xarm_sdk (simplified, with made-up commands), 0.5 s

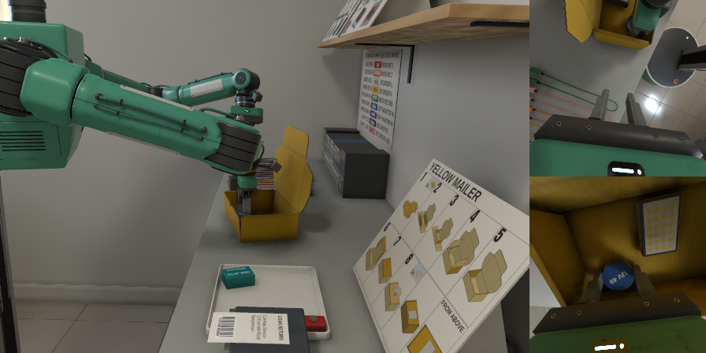R 565 57 20, 0 0 -100, -2 -100 0, 52. L 607 257 186, -9 -26 -96, -100 1 9, 30. Base. Camera 278 -1143 457, 27 93 -25, 96 -27 3
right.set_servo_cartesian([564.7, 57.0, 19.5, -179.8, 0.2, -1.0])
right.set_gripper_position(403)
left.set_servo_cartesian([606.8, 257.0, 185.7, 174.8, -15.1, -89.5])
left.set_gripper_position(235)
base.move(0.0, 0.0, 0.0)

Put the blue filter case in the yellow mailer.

right.set_servo_cartesian([565.4, 57.6, 45.2, -179.8, 0.3, -1.0])
right.set_gripper_position(519)
left.set_servo_cartesian([607.5, 257.1, 185.2, 174.8, -15.0, -89.5])
